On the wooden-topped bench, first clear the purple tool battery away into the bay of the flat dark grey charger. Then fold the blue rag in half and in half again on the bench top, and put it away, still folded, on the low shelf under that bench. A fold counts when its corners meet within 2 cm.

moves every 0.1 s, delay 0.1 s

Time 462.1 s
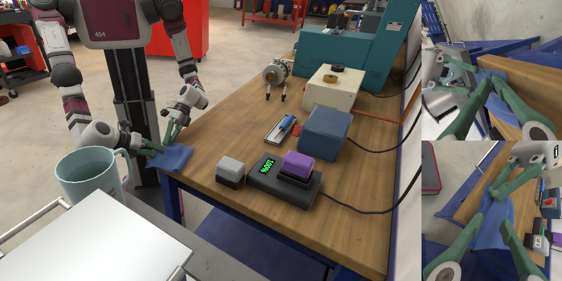C536 R455639420564565542576441475034e387578439 L460642434463562430522579558002e475606531

hold
hold
hold
hold
hold
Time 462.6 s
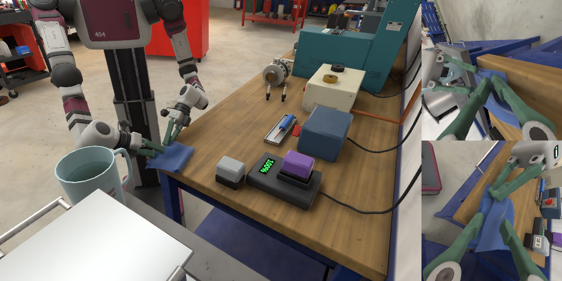C536 R455639420564565542576441475034e387578439 L460642434463562430522579558002e475606531

hold
hold
hold
hold
hold
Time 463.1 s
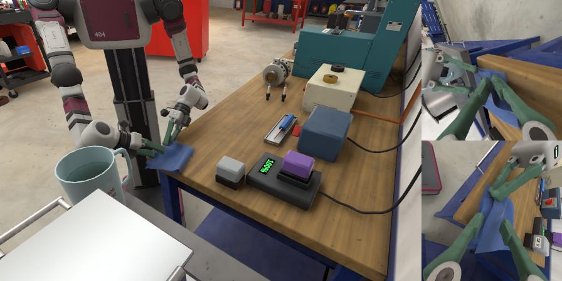C536 R455639420564565542576441475034e387578439 L460642434463562430522578558002e475606531

hold
hold
hold
hold
hold
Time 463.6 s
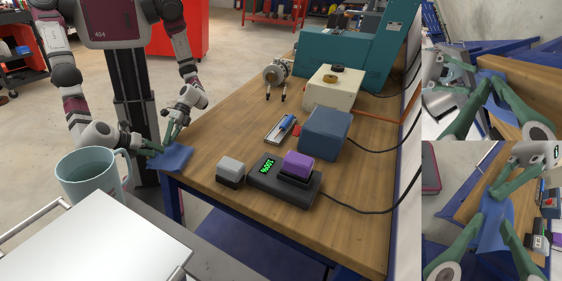C536 R455639420564565542576441475034e387578439 L460642434463562430522578558002e475606531

hold
hold
hold
hold
hold
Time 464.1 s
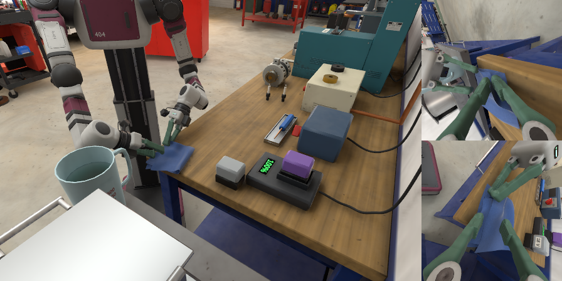C536 R455639420564565542576441475034e387578439 L460642434463562430522578558002e475606531

hold
hold
hold
hold
hold
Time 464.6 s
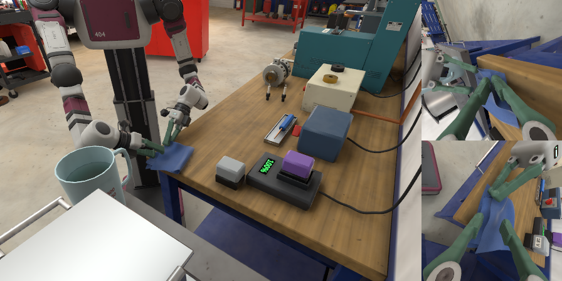C536 R455639420564565542576441475034e387578439 L460642434463561430522579558002e475606531

hold
hold
hold
hold
hold
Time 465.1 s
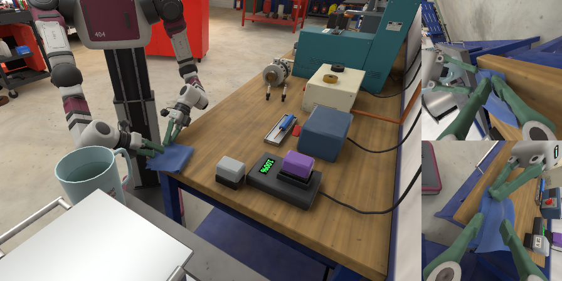C536 R455639420564565542576441475034e387578439 L460642434463562430522578558002e475606531

hold
hold
hold
hold
hold
